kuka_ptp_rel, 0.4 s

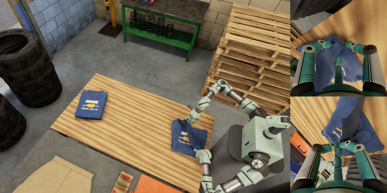R joints 92 37 -91 108 -118 81 26, 519 -87 213, 20 31 -93, -89 -35 -30, 0, tips 0 -7 144, 7 6 144, -5 1 142. L joints 48 44 -72 126 -144 92 138, 354 105 40, 0 -35 -94, 0 94 -35, 45, tips 0 30 147, 27 -15 147, -27 -15 146. Torso joints 407. Base. Camera 681 802 1604, 18 -58 -80, -94 -34 4

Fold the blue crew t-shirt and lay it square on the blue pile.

R: PTP_REL {A1 0.41, A2 -0.57, A3 -0.45, A4 -3.10, A5 2.11, A6 0.58, A7 -4.39}
R: GRIP(36.4)
L: PTP_REL {A1 5.15, A2 -1.54, A3 -0.81, A4 2.90, A5 -0.76, A6 7.28, A7 2.81}
L: GRIP(45.0)
